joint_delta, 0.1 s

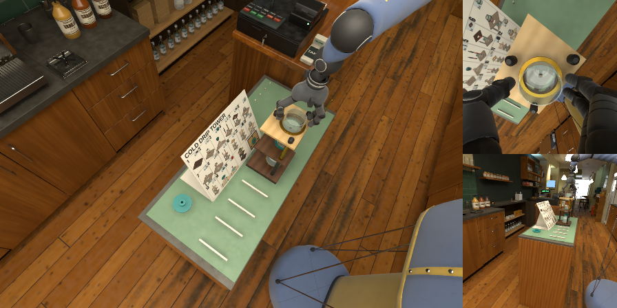R joints 118 45 -122 124 -70 8 -45, 643 -250 1216, 3 0 -100, -87 -50 -2, 94, tips 0 -59 177, 15 57 178, -15 58 178. Torso joints 928. Base. Camera 583 354 1910, 21 -43 -88, -83 -56 8

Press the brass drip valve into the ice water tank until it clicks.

R517505510502486520498499t500500500i500501500m500499500
